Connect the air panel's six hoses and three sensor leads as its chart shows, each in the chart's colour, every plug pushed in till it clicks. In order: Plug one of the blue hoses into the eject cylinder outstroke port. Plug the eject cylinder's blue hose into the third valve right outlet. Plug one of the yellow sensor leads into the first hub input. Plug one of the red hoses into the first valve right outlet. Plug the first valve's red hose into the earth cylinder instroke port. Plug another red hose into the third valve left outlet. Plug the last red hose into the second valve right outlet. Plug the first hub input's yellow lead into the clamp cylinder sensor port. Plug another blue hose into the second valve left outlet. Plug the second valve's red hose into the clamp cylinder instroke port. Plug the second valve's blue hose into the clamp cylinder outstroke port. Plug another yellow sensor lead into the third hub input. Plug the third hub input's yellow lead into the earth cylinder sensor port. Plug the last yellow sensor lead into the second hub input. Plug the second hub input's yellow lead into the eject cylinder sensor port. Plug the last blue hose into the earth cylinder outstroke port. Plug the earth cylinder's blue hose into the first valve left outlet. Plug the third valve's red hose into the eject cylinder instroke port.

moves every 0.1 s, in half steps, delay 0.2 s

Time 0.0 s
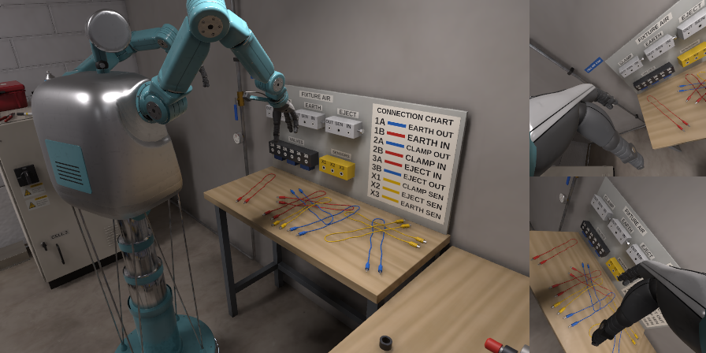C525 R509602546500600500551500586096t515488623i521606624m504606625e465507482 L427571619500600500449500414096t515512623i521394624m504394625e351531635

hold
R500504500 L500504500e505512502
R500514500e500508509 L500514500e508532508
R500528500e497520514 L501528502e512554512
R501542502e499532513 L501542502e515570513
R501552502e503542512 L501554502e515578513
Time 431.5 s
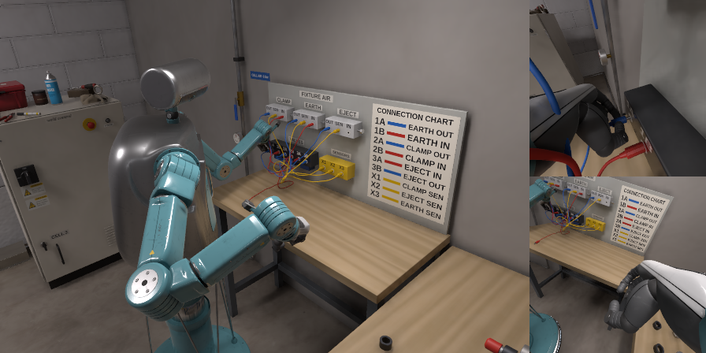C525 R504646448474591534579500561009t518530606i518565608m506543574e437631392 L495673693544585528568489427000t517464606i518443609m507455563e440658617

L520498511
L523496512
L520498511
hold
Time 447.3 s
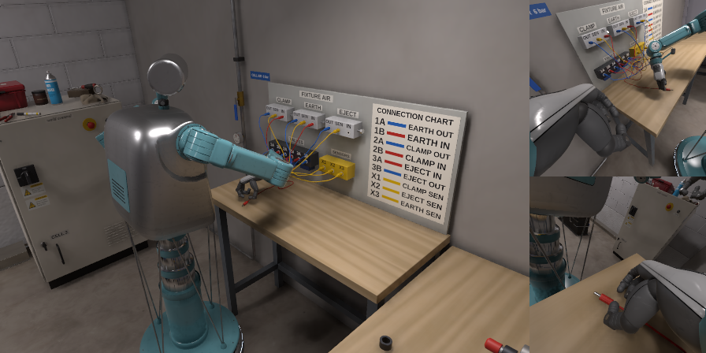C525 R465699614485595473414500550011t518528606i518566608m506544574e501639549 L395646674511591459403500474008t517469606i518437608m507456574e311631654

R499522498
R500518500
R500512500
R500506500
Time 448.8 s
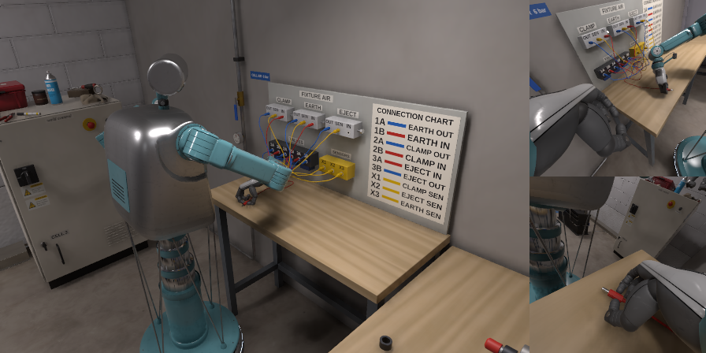C525 R465705613485595473414500550004t518533606i518561607m506543574e500641549 L395646674511591459403500474008t517469606i518437608m507456574e311631654

Rt500499500i500499500
Rt500502498i500497498
Rt500505497i501494496m500500497
Rt501508496i502493496
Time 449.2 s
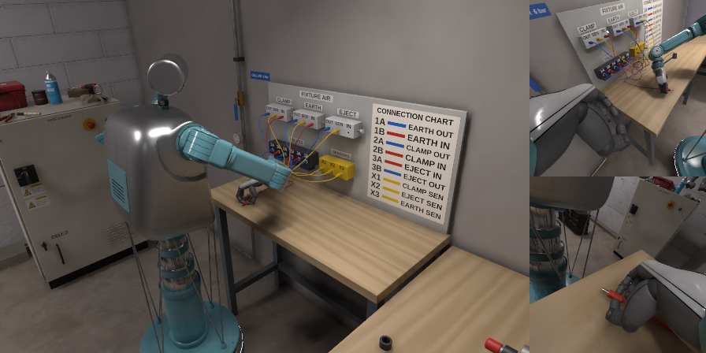C525 R464705613484595473414500550003t518533606i518558608m506543574e500641549 L395646674511591459403500474008t517469606i518437608m507456574e311631654

Ri501493497m500500497
Rt501507497i501493497m500500497
Rm500500497
Rm500500497
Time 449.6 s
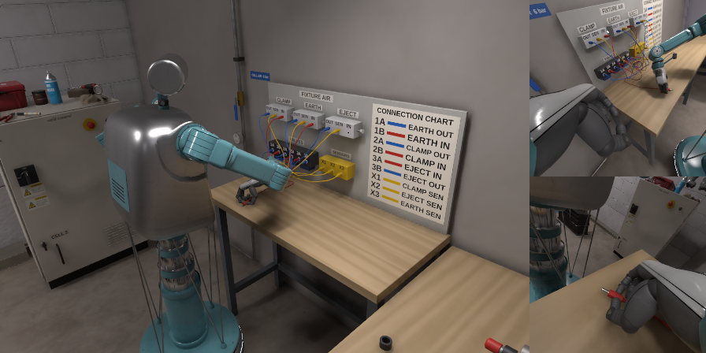C525 R465705613485595473414500550001t518535605i519557607m506544571e500641549 L395646674511591459403500474008t517469606i518437608m507456574e311631654

Rm500500497
hold
Rt500508497i501492497m500500497
R500500500m500500497
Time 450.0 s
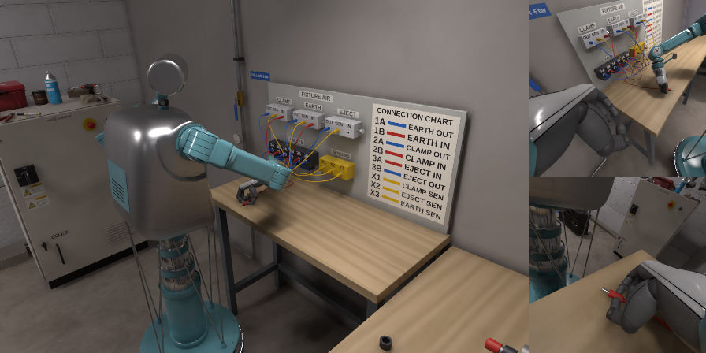C525 R465705613485595473414500550000t518535605i519557607m506544566e500641549 L395646674511591459403500474008t517469606i518437608m507456574e311631654

R500496500i502492496
R499486498500502500500t501509496m500501498e509490496
R497476497499506503500t501506497i501494497e514486492
R495464493495510504500t501503499i500497499m500501499
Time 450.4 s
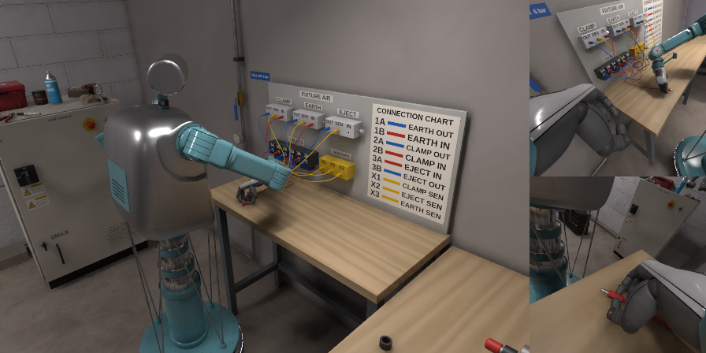C525 R464704613485595473414500551000t517535606i519557607m506544563e501641549 L395646674511591459403500474008t517469606i518437608m507456574e311631654

R493458490492516506500
R489454485491522508500
R486454478491528508500t501504498i501496498
R484460468491532508500t501505497i501495497
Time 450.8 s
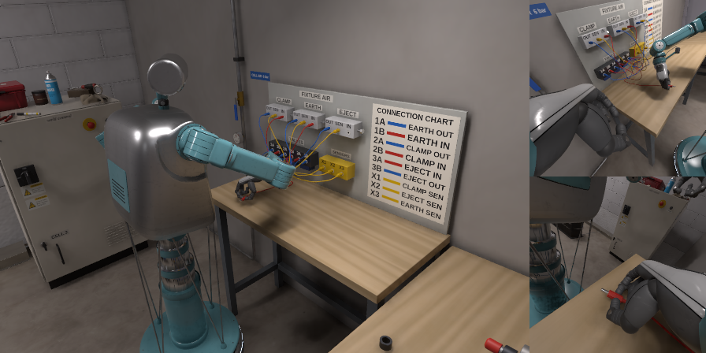C525 R463695611478593471420500560002t518534606i519557608m506545562e504638544 L395646674511591459403500474008t517469606i518437608m507456574e311631654

R483466462491534508500t501506497i501494497
R480472454493536510500t501507497i501493496
R480474450493536510500t501508496i501492496
R485478450493538510500t501509495i501492495
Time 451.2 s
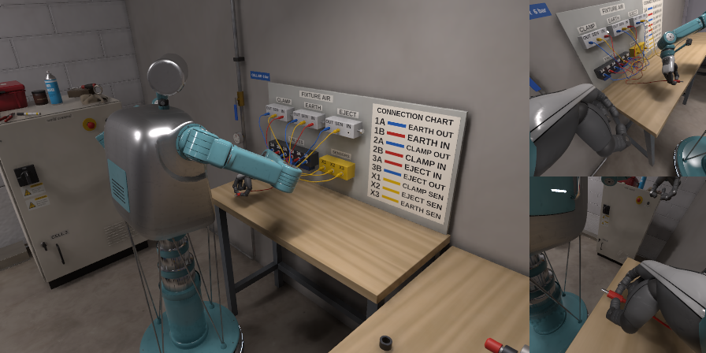C525 R458688604465590472437500578001t518535606i519557608m506545562e509636531 L395646674511591459403500474008t517469606i518437608m507456574e311631654

R493478455493538510500e510482424
R505474463495538509500t501510495i501491495
R517472469495536509500t501510496
R531470476495538509500
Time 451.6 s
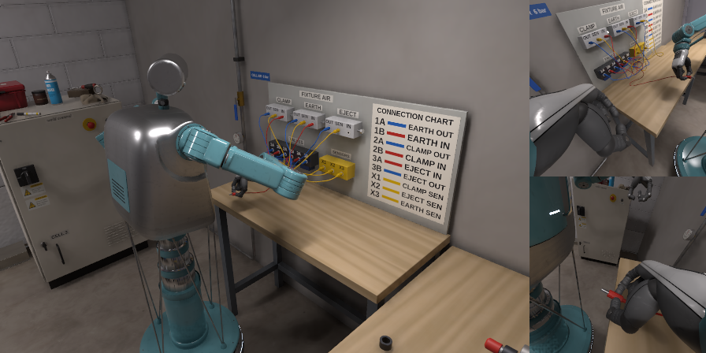C525 R456682594453586480461500592001t518535605i519556607m506545562e511633515 L395646674511591459403500474008t517469606i518437608m507456574e311631654

R540470482498538510500t501508496i501492496
R546468486498538510500t501505498i501495498
R549466487498536510500t501504498i501496498
R551466486500536509500
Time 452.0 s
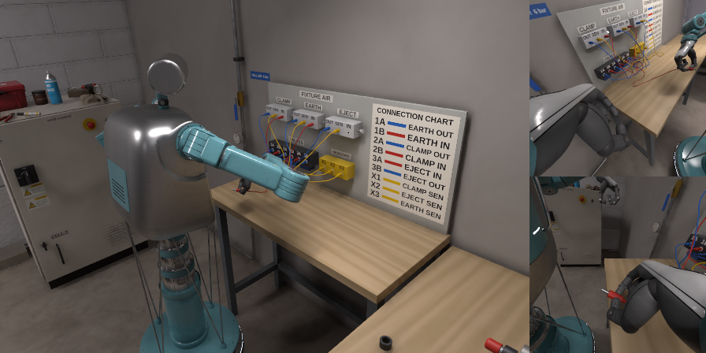C525 R464676591444582492487501599001t518535606i519557608m506545562e511628501 L395646674511591459403500474008t517469606i518437608m507456574e311631654

R551468486500538511500
R549466487500538511500
R549466487500538511500
R549466487501538508500
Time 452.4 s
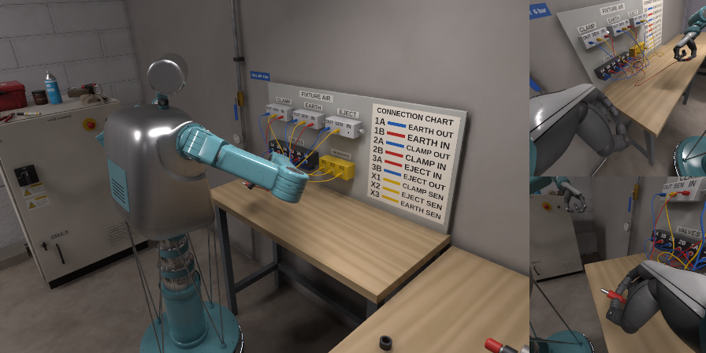C525 R474668588438578508515501599001t518534606i519557608m506545562e509621489 L395646674511591459403500474008t517469606i518437608m507456574e311631654

R548468485501538508500
R546466486504538509500
R546466486504538509500
R546466486504538509500
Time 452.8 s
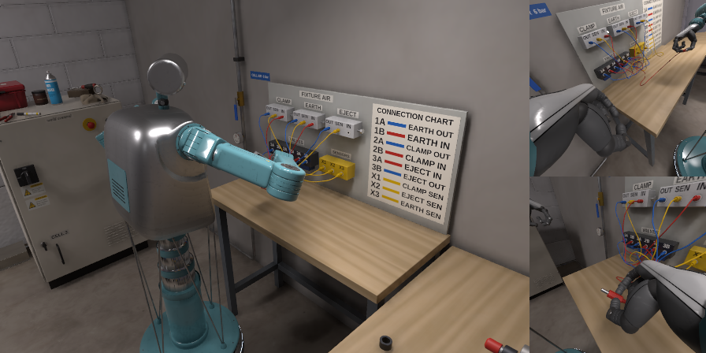C525 R484661586438574527541501591001t518534606i519557608m506545562e505614479 L395646674511591459403500474008t517469606i518437608m507456574e311631654

R547466488504538509500
R547468488506538508500
R546468486507538506500
R546466486507538506500
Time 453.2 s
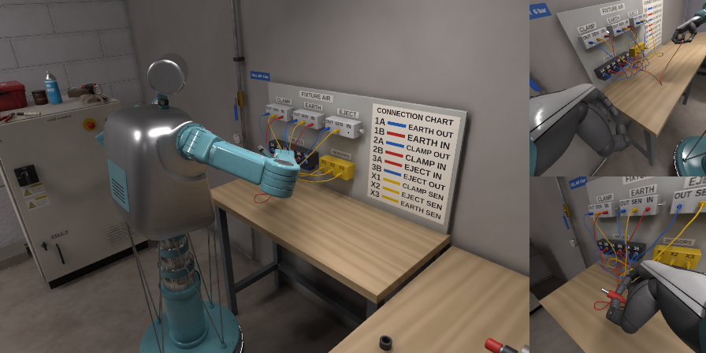C525 R494654584444569546565502576001t518534606i519557608m506545562e501608472 L395646674511591459403500474008t517469606i518437608m507456574e311631654

R546466486508538508500
R545466489508538508500
R545466487508538508500
R545466487507538506500
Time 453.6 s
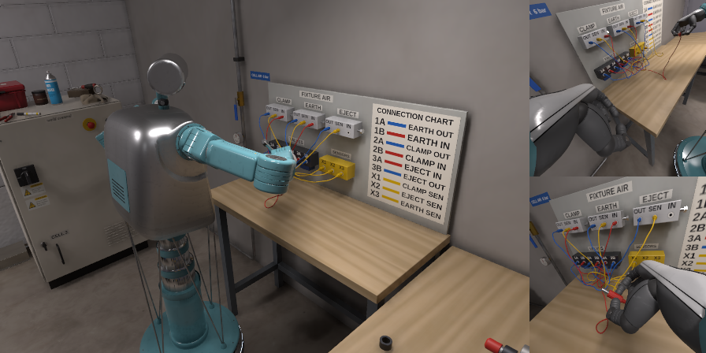C525 R505646582456564563583502556001t518534606i519557608m506545562e497602467 L395646674511591459403500474008t517469606i518437608m507456574e311631654

R545466489509538505500
R545466489509538505500
R545466489511540504500
R545466489510540502500
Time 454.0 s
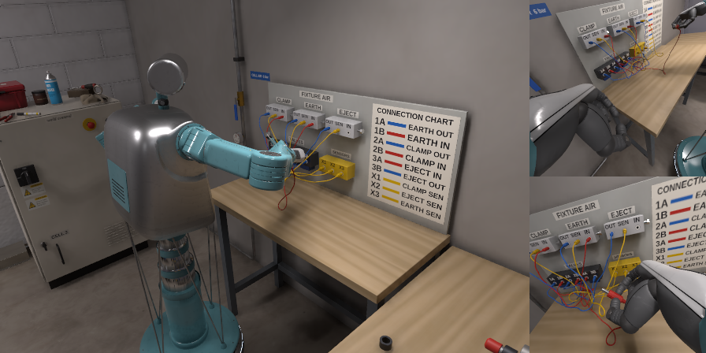C525 R515639580472558576595503532001t518534606i519557608m506545562e494599465 L395646674511591459403500474008t517469606i518437608m507456574e311631654

R544466490510538502500
R544466490510538502500
R544466490509538500500
R542466490509538500500
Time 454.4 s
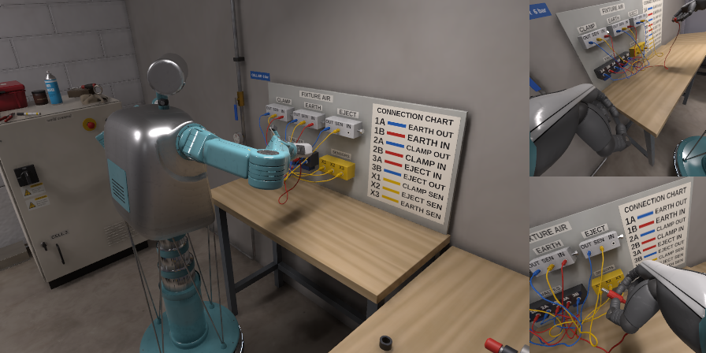C525 R525632578494552585600503505001t518534606i519557608m506545562e494598464 L395646674511591459403500474008t517469606i518437608m507456574e311631654

R542468492509538500500
R544470496510538498500t501505498
R546472500510540498500
R546476506510540498500t501506498i501494498
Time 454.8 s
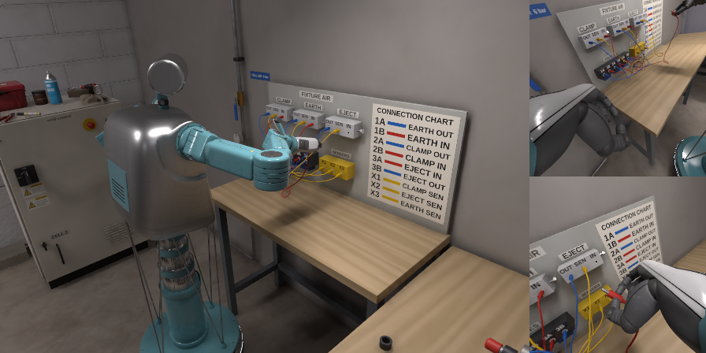C525 R535624576518546587597504478001t518534606i519557608m506545562e498602468 L395646674511591459403500474008t517469606i518437608m507456574e311631654

R545478513507538497500t501507497i501494497e546528561
R546482519507538495500t501508496i501493496e548530575
R547484523508538494500t501507497
R549490527508538494500t501508497
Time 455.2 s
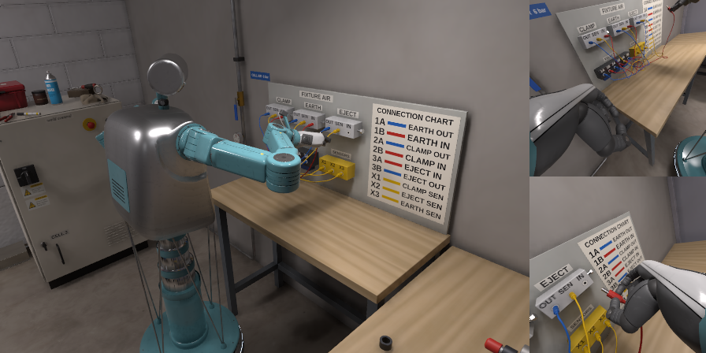C525 R545619578543540581588504452001t518535606i519557608m506545562e507608481 L395646674511591459403500474008t517469606i518437608m507456574e311631654

R549488527508538494500t501507497i501494497
R548488529507540495500t501508496i501493496
R548488529506540493500t501509496i501492496
R545488528506536493500t501508496i501493496e512528593
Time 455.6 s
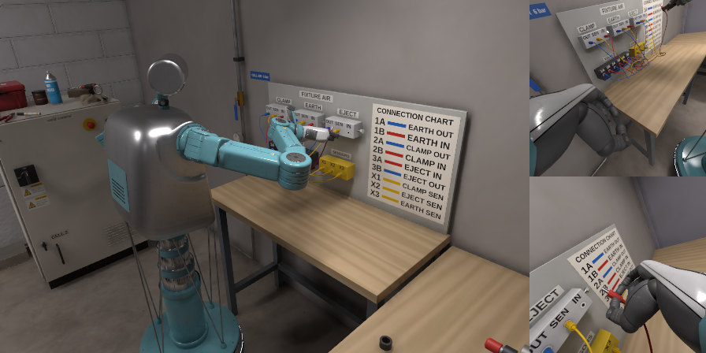C525 R557617583565534568571505430001t519535606i518557608m506545562e514615499 L395646674511591459403500474008t517469606i518437608m507456574e311631654

R542490525503532497500i502492496e505530585
R534496522499524503500t501509495i502491495e502522574
R526498519495516509500t501510495e501508556
R515502515489508516500t501508496i501492495e502494540
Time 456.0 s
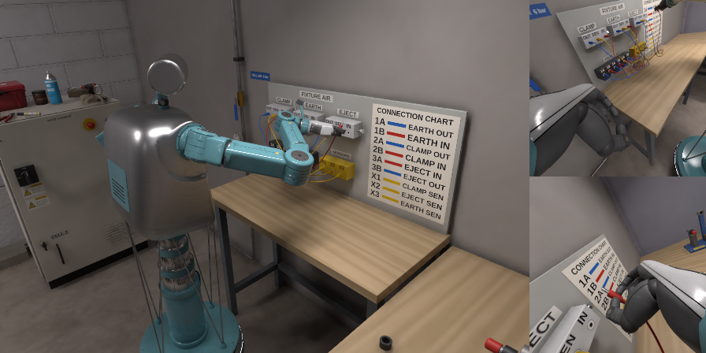C525 R566615588579532552553505416001t519535606i519557608m506545562e516620517 L395646674511591459403500474008t517469606i518437608m507456574e311631654

R507504512485500522500t501505498i501495497
R502510510482494528500t500504498i500496498
R500510509481492532500
R497510508481490532500e504476514
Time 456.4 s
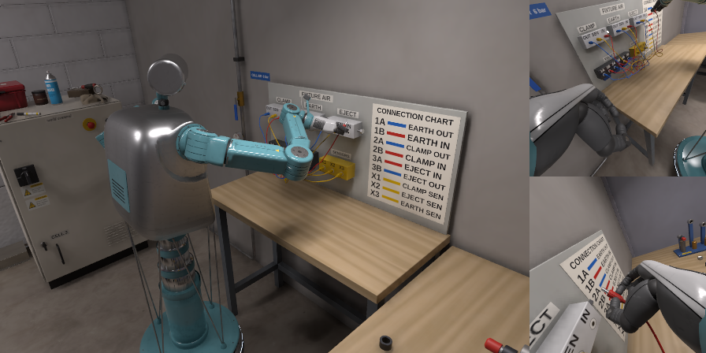C525 R568616591574548547551504414001t519535606i519557608m506545562e517618524 L395646674511591459403500474008t517469606i518437608m507456574e311631654

R497510508481488532500e505470511
R497512508479488533500t501505498
R499514507479488533500
R500512509479490533500
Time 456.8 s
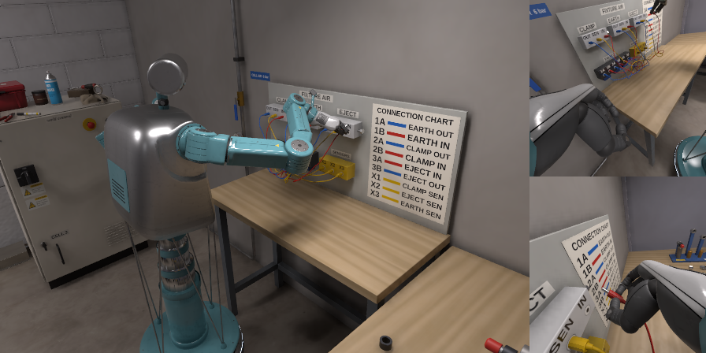C525 R567620592557570543556505418001t518535606i518557608m506545562e518613527 L395646674511591459403500474008t517469606i518437608m507456574e311631654

R500510509479490533500e500472526
R498512510481490532500e501464523
R499510507484490529500e501466522
R500506504490494517500e499480513
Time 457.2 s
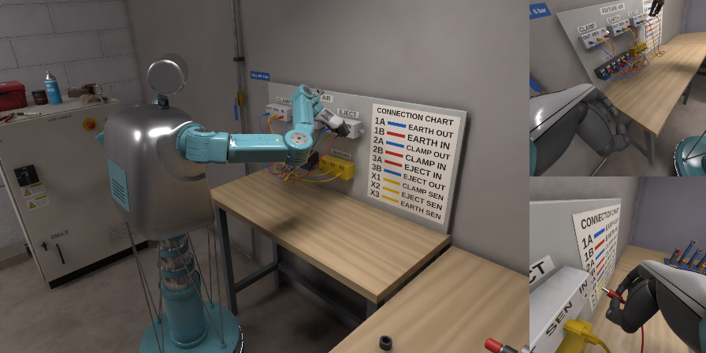C525 R566623594535587535561507421001t519534606i518557608m506545562e518608532 L395646674511591459403500474008t517469606i518437608m507456574e311631654

hold
hold
R500500500500500500500
hold
R499502503497498503500
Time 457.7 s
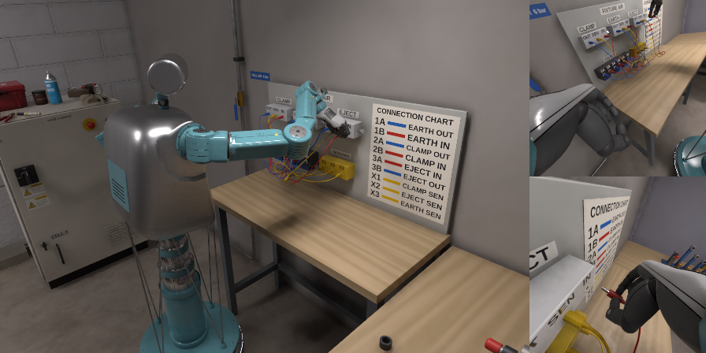C525 R565624594527591532562509422001t519534606i518557608m506545562e518605534 L395646674511591459403500474008t517469606i518437608m507456574e311631654

R499504503494496511500
R500506504491496515500e497484514
R500506504492496512500
hold
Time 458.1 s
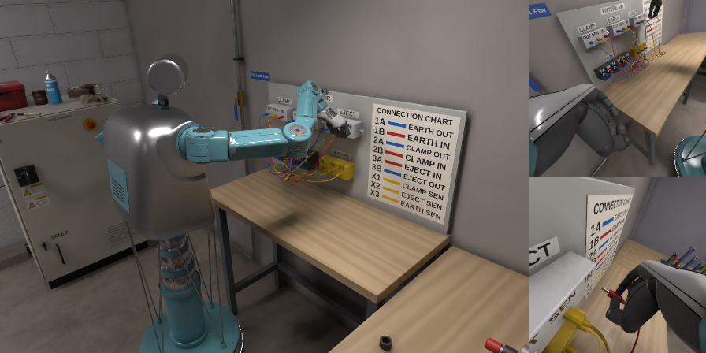C525 R565625595520594529563510423001t519534606i518557608m506545562e517603536 L395646674511591459403500474008t517469606i518437608m507456574e311631654

hold
hold
R507500506499500503500
R514502511497498503500
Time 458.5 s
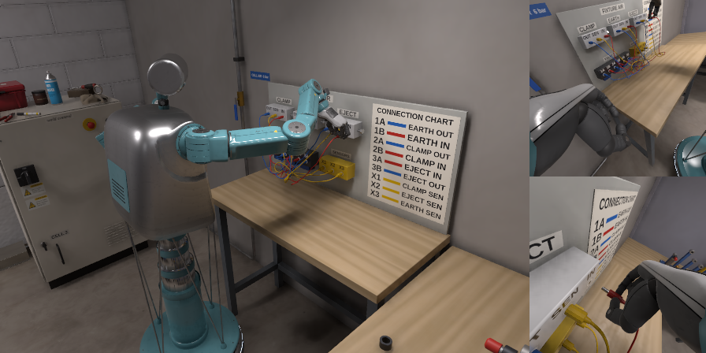C525 R565625595518594528564510424001t519534606i518557608m506545562e517603537 L395646674511591459403500474008t517469606i518437608m507456574e311631654

R517502514497498503500
R517502514
R514500511
R508500509
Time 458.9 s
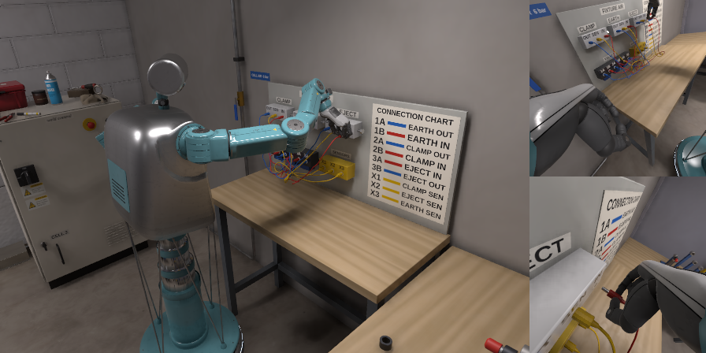C525 R568626598515595526564511424001t519534606i518557608m506545562e516601541 L395646674511591459403500474008t517469606i518437608m507456574e311631654

R508498508
R507498506
R506498504503500497500
R503498503507500490500
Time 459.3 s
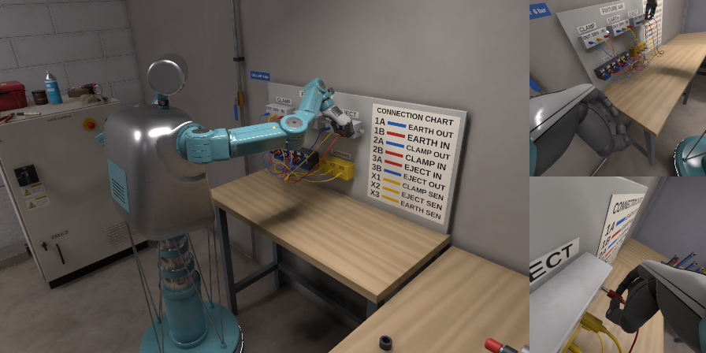C525 R570626599515595526564511424001t519534606i518557608m506545562e515600544 L395646674511591459403500474008t517469606i518437608m507456574e311631654

R503498503513502485500
R501500502516502482500t500506498i501494497
R501500502511502486500t500507497i501493496
Ri502492496
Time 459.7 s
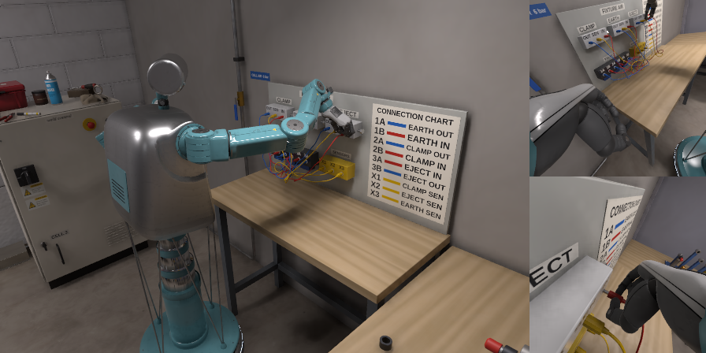C525 R570625600524591534565511425001t518535606i518557608m506545562e517603539 L395646674511591459403500474008t517469606i518437608m507456574e311631654

R501500502t501508496i502491495
Rt501509495
Rt501510495i501490494
Rt502512493i502488492m500500501
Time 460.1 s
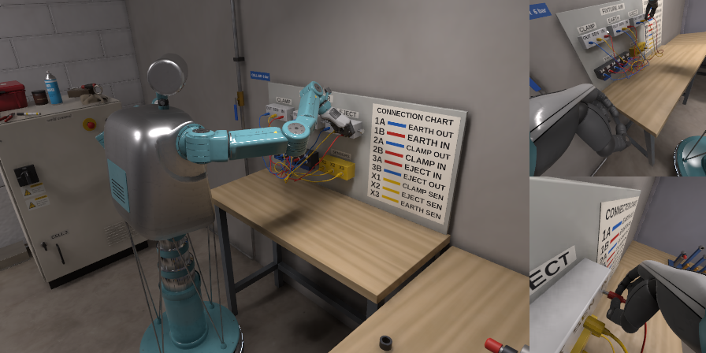C525 R571625600527590535564510424001t518535606i519557608m506545562e517604538 L395646674511591459403500474008t517469606i518437608m507456574e311631654

R499500503t503519488i504482487
Rt503523485i505479484
Rt503524484i505477483
R500500504i506477482
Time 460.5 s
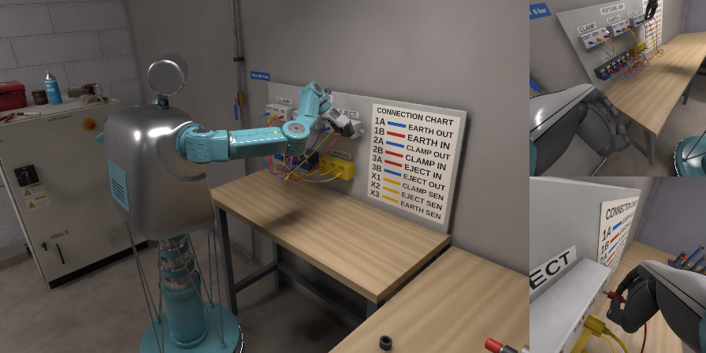C525 R570625600527590535564510424000t518535606i519557608m506545563e517604538 L395646674511591459403500474008t517469606i518437608m507456574e311631654

R502500505
R506500508t504524483
R509500511
R511500515
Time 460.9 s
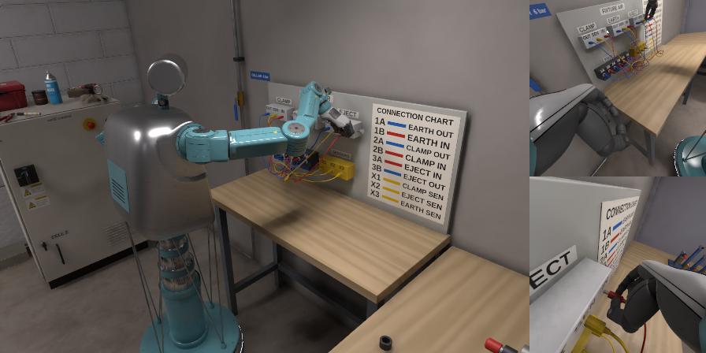C525 R571625600527590535564510424000t518536606i518557608m506545563e517604539 L395646674511591459403500474008t517469606i518437608m507456574e311631654

R510500513
R511498515
R512498519
R512500519
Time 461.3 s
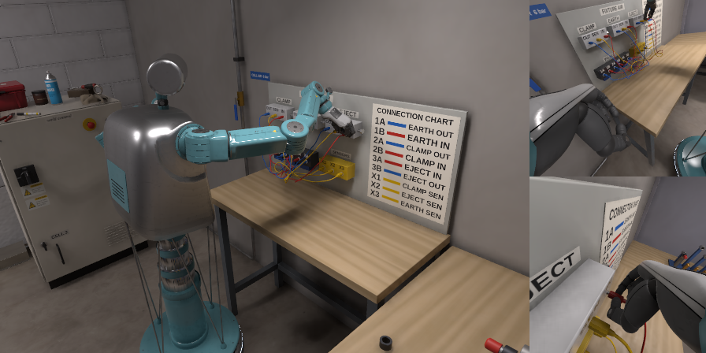C525 R572625601526590535564511424000t517536606i518557608m506545563e516603541 L395646674511591459403500474008t517469606i518437608m507456574e311631654

R511500515
hold
hold
hold
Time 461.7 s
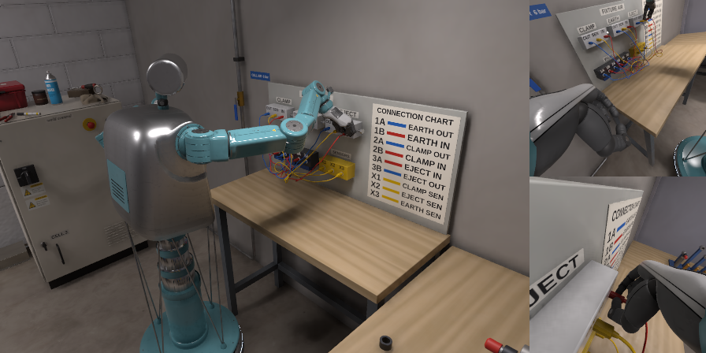C525 R573625602527590535564510424000t517536606i518557609m506545563e516603542 L395646674511591459403500474008t517469606i518437608m507456574e311631654

R504500509
R502500504
R499498498
R498498495
R498498495
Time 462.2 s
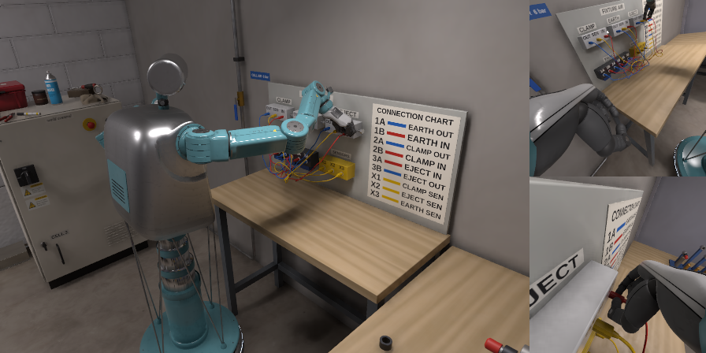C525 R573625602527590535564510424000t517536606i518557609m506545563e516603541 L395646674511591459403500474008t517469606i518437608m507456574e311631654

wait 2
R499500498t501513492i503487492
R500500500t499500500i500499500
Rt500499500i500501500e501492497
Rt500498500i500502500
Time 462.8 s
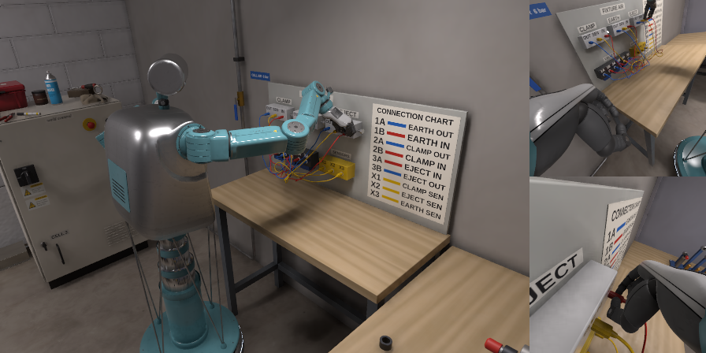C525 R572625602527590535565510424000t518536606i518557609m506545563e516603541 L395646674511591459403500474008t517469606i518437608m507456574e311631654

Rt500498500i500502500
Rt500497500i500503500
Rt500495500i499506499m500499504
Rt500497500i499504499m500499507
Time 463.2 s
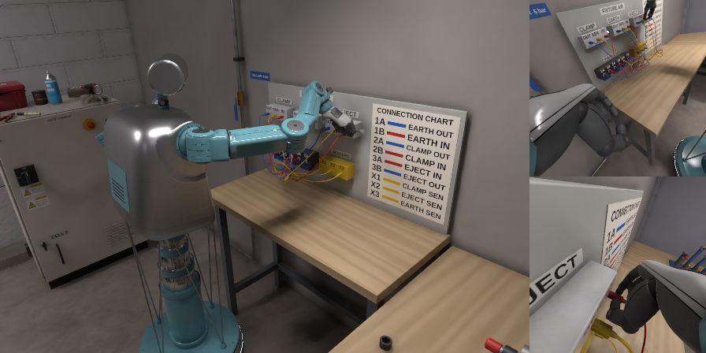C525 R572625602527590535565510424004t518533606i518560609m506545563e516602540 L395646674511591459403500474008t517469606i518437608m507456574e311631654

Rt500499500i500502499m500498507
R499496498t500501500m500500506
R497492497i500499500m500500504
R493486494m500501503
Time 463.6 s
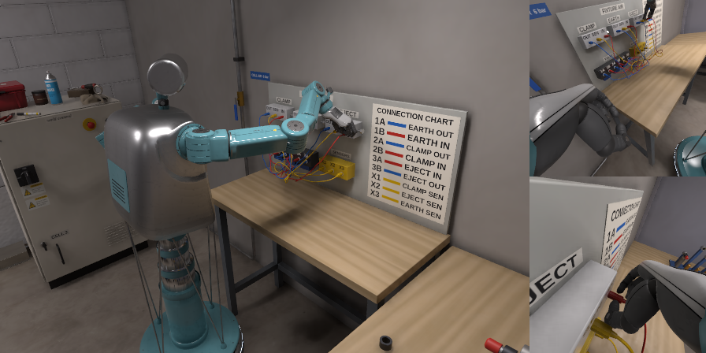C525 R572625602527590535565510424008t518530607i518564608m506543570e516602540 L395646674511591459403500474008t517469606i518437608m507456574e311631654

R490482491
R486478482m500500501
R482474473
R475474458
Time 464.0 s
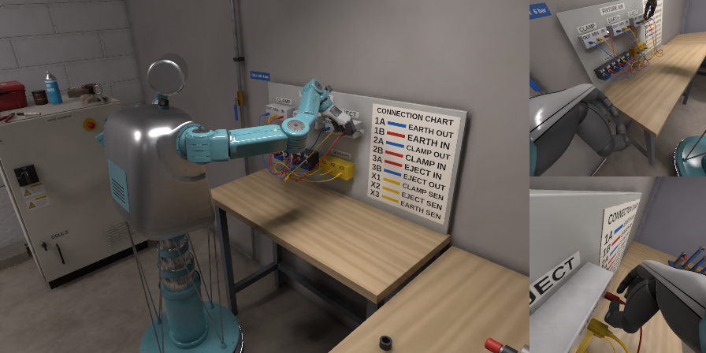C525 R571622600527590535565510424008t518531606i518563608m506544574e517601538 L395646674511591459403500474008t517469606i518437608m507456574e311631654

R470474446e510482439
R466478432e509468422
R463480420e504460409
R461482410e496462397
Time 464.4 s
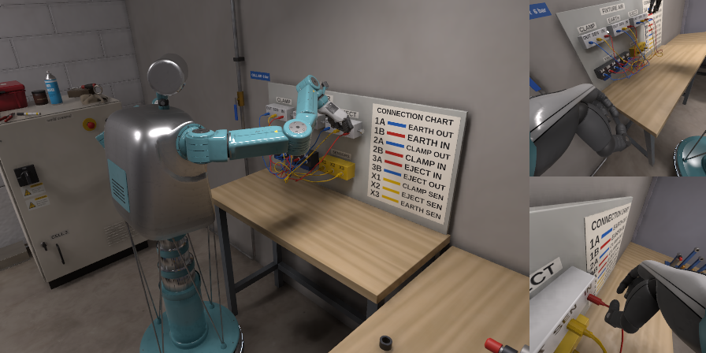C525 R565617591527590535565510424007t518531606i518563608m506543574e519598526 L395646674511591459403500474008t517469606i518437608m507456574e311631654

R459484407e488460394
R461486410e482460403
R464486418e477464412 Le500498500
R468488431e475474428
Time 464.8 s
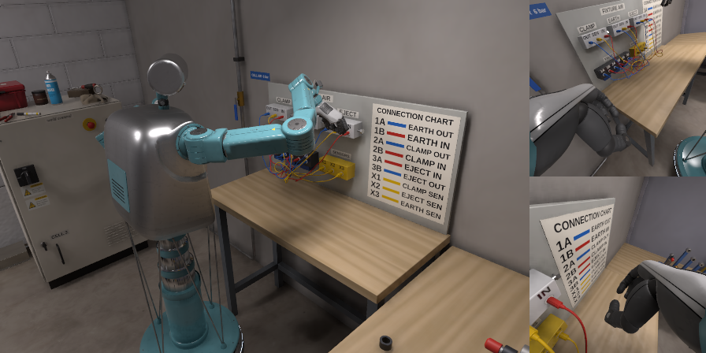C525 R557613572528589535565510424007t518531606i518563608m506543574e517590505 L395646674511591459403500474008t517469606i518437608m507456574e311631654

R473492444e479484446
R483494462
R489496474
R494498487
